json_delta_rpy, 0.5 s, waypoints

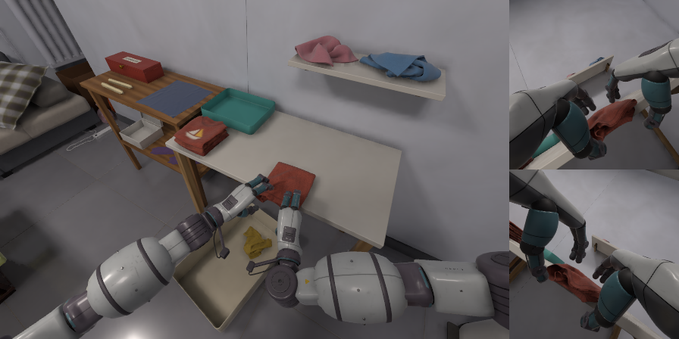R 617 -18 752, 82 -5 -57, 57 -1 82, 84, tips 21 6 153, 30 110 155, 5 111 155. L 633 81 768, 64 -45 -63, -52 36 -78, 74, tips 21 -11 153, 30 -105 155, 5 -105 155. Base. Head 12 48. Camera 216 17 1381, 66 14 -74, 21 -98 0

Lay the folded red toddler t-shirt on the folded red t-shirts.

{"right": {"position": {"x": -3.6, "y": -10.8, "z": -5.4}, "rotation": {"roll": -1.2, "pitch": -3.3, "yaw": 0.0}, "thumb": {"thumb_x": 0.1, "thumb_y": 0.3, "thumb_z": -0.1}, "index": {"index_x": -0.1, "index_y": 0.2, "index_z": 0.0}, "middle": {"middle_x": 0.0, "middle_y": 0.2, "middle_z": 0.0}}, "left": {"position": {"x": 0.2, "y": -0.3, "z": 0.3}, "rotation": {"roll": 0.0, "pitch": 0.0, "yaw": 0.1}, "grip": 0.63, "thumb": {"thumb_x": 0.1, "thumb_y": 0.4, "thumb_z": 0.0}, "index": {"index_x": -0.1, "index_y": -0.2, "index_z": 0.0}, "middle": {"middle_x": 0.0, "middle_y": -0.2, "middle_z": 0.0}}, "head": {"pan": 0.0, "tilt": 0.1}}
